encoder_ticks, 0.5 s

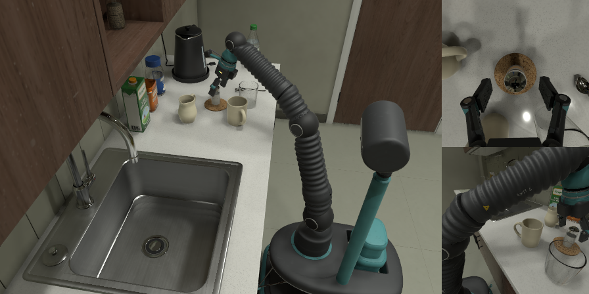R joints 31 13 49 3 98 -8, 523 -265 250, 32 -13 -94, -38 -93 0, 75. Torso joints 138. Camera 288 1035 1024, 13 -76 -63, -99 -17 0
2403,2198,2605,2085,3163,1956,75,138

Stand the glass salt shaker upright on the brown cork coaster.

2406,2215,2496,2087,3254,1959,96,138
